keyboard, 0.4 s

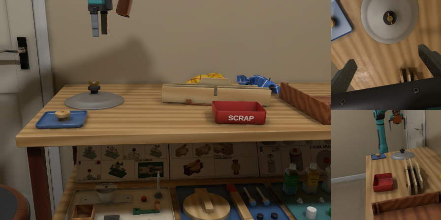R -232 74 1161, 0 100 0, 6 0 100, 110. Camera 340, 0 30 95, 100 -1 0

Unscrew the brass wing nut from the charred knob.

> a5 f17 w3 q1
